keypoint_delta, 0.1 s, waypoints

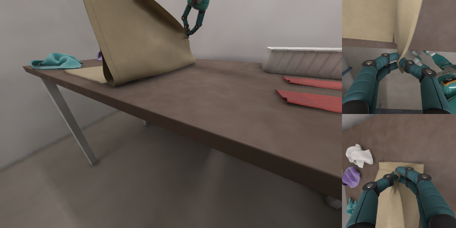R 86 -48 671, -20 86 47, 80 42 -42, 0, tips 0 -9 145, 12 3 146, -12 4 147. L -154 -136 295, -1 100 0, 85 1 -53, 0, tips 0 8 143, 12 -8 144, -12 -7 144. Base. Head -22 32. Camera 96, 0 53 85, 100 0 0

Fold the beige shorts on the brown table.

R501501499503500499503500499t500523487i500483490m500482490 L503500498501501498502501499t500483491i500512495m500511495 B503503499 E501500
